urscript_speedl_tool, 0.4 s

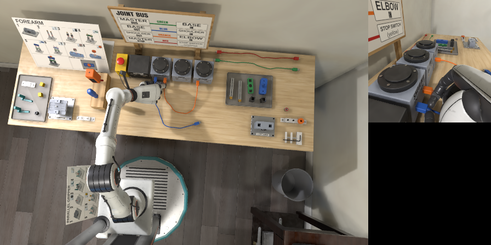R -159 1370 413, 10 84 53, 99 -3 -14, 0, tips 22 52 154, 26 81 157, 9 63 90, -14 60 80, -31 59 72. Base. Camera 2205, 0 99 14, 100 0 0

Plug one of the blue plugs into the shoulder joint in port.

speedl(in_tool([-0.007, -0.001, -0.002, 0.00, 0.00, 0.00]), a=5)
rq_move(252)
set_thumb([-0.009, -0.028, 0.011])
set_index([-0.004, 0.034, 0.013])
set_middle([0.000, 0.000, 0.000])
set_ring([0.001, -0.003, 0.000])
set_little([0.000, 0.000, 0.000])
set_base([0.001, 0.000, 0.000])
